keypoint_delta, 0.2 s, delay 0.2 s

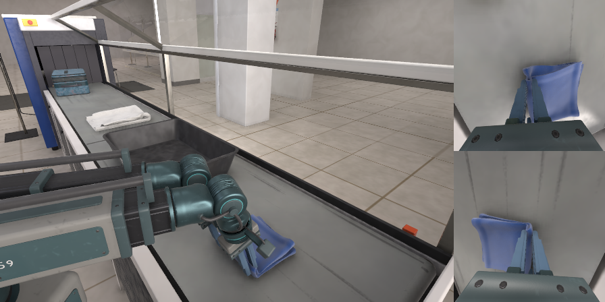R 49 503 430, 23 96 17, -78 28 -56, 10. L -17 503 518, 23 96 17, 77 -29 56, 10. Camera 529, 0 42 91, 100 1 0

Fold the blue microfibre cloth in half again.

R492500494518493513481507486 L492500494519493514479507484
